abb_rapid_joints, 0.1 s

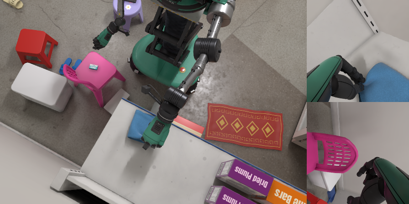R joints -28 36 -17 102 -60 -47 46, 309 -399 578, 21 -76 -61, 96 26 -1, 34, tips 15 13 125, 15 80 126, 7 43 74, -10 40 66, -21 39 60. L joints 102 10 -24 35 27 -73 1, 778 223 1162, 23 -1 -97, -97 7 -24, 0, tips 14 -38 125, 24 -49 125, 7 -53 126, -10 -43 56, -22 -41 51. Torso joints 212. Camera 909 293 2189, -25 -11 -96, -47 88 2
T_ROB_R: MoveAbsJ [-27.6,35.9,-16.6,101.9,-59.8,-47.2,45.5], vmax, fine, tool0;
T_ROB_R: g_MoveTo 33.8;
T_ROB_R: Set_thumb [15.1,13.1,124.5];
T_ROB_R: Set_index [15.1,80.3,125.7];
T_ROB_R: Set_middle [6.5,43.4,73.8];
T_ROB_R: Set_ring [-9.7,40.3,65.8];
T_ROB_R: Set_little [-21.0,38.6,59.8];
T_ROB_L: MoveAbsJ [101.9,10.2,-23.6,34.5,27.1,-73.2,0.8], vmax, fine, tool0;
T_ROB_L: g_MoveTo 0.0;
T_ROB_L: Set_thumb [14.1,-38.0,124.6];
T_ROB_L: Set_index [24.2,-49.2,125.4];
T_ROB_L: Set_middle [7.0,-52.8,126.3];
T_ROB_L: Set_ring [-10.5,-43.1,55.7];
T_ROB_L: Set_little [-21.9,-41.5,50.8];
Set_torso [211.7];

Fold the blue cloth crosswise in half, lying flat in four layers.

T_ROB_R: g_MoveTo 33.9;
T_ROB_R: Set_index [15.2,81.1,125.7];
T_ROB_R: Set_middle [6.5,43.5,73.7];
T_ROB_R: Set_ring [-9.7,40.0,65.7];
T_ROB_R: Set_little [-20.7,38.6,60.0];
T_ROB_L: MoveAbsJ [101.0,9.9,-24.9,35.5,24.0,-70.8,5.7], vmax, fine, tool0;
T_ROB_L: Set_thumb [20.1,-74.5,105.8];
T_ROB_L: Set_index [18.3,-31.8,116.7];
T_ROB_L: Set_middle [4.5,-33.8,114.6];
T_ROB_L: Set_ring [-10.7,-43.5,55.5];
T_ROB_L: Set_little [-21.1,-40.7,51.4];
